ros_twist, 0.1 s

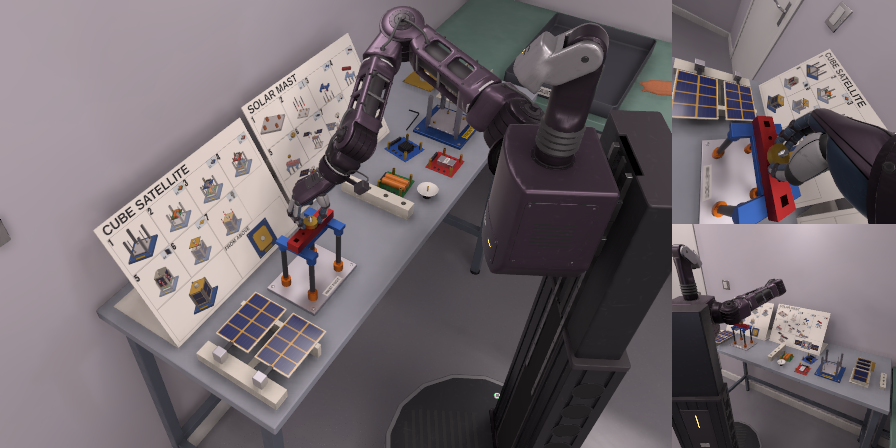R 453 -114 185, -1 0 -100, 96 27 -1, 22, tips 12 22 104, 20 57 106, 5 58 105, -8 34 52, -17 33 47. Base. Camera 347 787 1099, 4 -70 -71, -100 -6 0

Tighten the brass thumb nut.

twist: {linear: {x: 0.003, y: 0.006, z: 0.000}, angular: {x: -0.01, y: 0.04, z: -2.08}}
gripper: {position: 0.008}
thumb: {thumb_x: 0.000, thumb_y: 0.000, thumb_z: 0.000}
index: {index_x: 0.000, index_y: 0.000, index_z: 0.000}
middle: {middle_x: 0.000, middle_y: 0.000, middle_z: 0.000}
ring: {ring_x: 0.000, ring_y: 0.000, ring_z: 0.000}
little: {little_x: -0.002, little_y: 0.000, little_z: -0.011}
cmd_vel: {linear: {x: 0.000, y: 0.000}, angular: {z: 0.00}}
